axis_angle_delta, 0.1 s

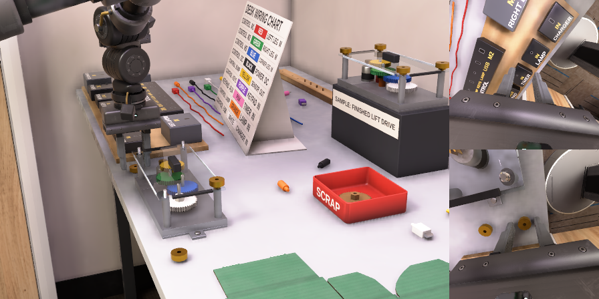R 401 -44 824, 0 0 -100, -100 -4 0, 38. L 434 192 953, 0 0 -100, -94 -33 0, 35. Base. Camera 251 -1207 1272, 27 90 -35, 95 -30 -3

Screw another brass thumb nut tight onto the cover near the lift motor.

right position: 0.0 0.0 -0.6; rotation: 0.57 -0.82 0.05 0.1
left position: 0.0 0.0 0.0
base: 0.0 0.0 0.0
